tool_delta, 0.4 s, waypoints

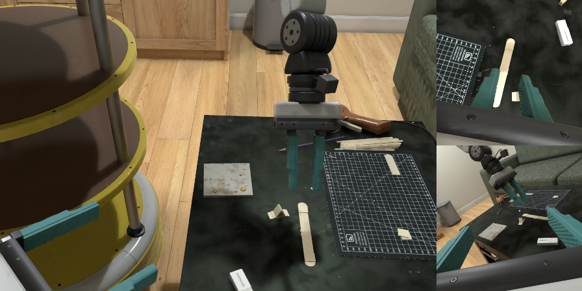R -125 416 340, 69 16 70, 69 12 -71, 110. L 154 527 567, -1 84 -55, -100 0 2, 30. Camera 618, 0 61 79, 100 0 0

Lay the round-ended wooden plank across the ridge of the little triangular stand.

R500500500500500500500 L509492522497494504500
